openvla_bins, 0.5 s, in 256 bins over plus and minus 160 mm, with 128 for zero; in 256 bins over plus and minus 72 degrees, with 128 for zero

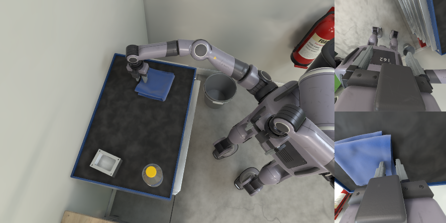R -132 -169 1189, 8 39 92, -95 -24 19, 31. L 320 96 799, 0 37 93, -54 -78 31, 94. Camera 1070, 0 -37 -93

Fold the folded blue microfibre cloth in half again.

128 131 135 128 128 128 1 128 128 128 128 128 128 255
